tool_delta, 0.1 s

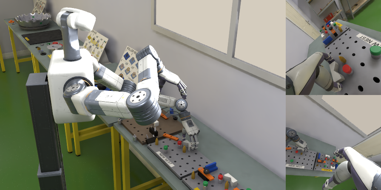R 114 672 1345, 0 100 0, 99 0 16, 96, tips 15 -12 123, 21 106 124, 4 106 125, -13 107 122, -28 104 102. L 250 1100 1594, 1 100 -2, -49 2 87, 77, tips 15 -1 125, 23 -92 125, 7 -92 126, -10 -40 58, -22 -40 53. Base. Camera 1126, 0 44 90, 100 1 0

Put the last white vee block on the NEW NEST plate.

R500500500 L500500492500500501499t500499500i500501500m500499500r500500504l500500503 B500500500
